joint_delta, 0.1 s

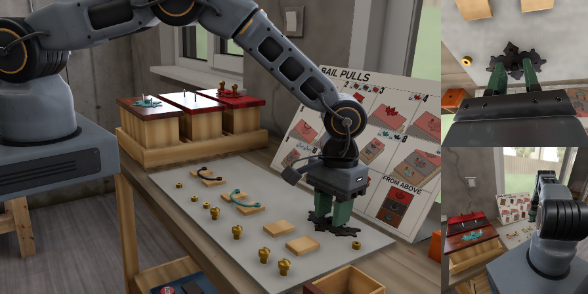R joints 46 67 64 0 49 -43, 464 -413 32, 0 0 -100, 4 100 0, 32. Torso joints 581. Base. Camera -81 -795 376, 56 76 -32, 80 -60 0

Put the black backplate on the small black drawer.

R500509496500493500500 B500500500
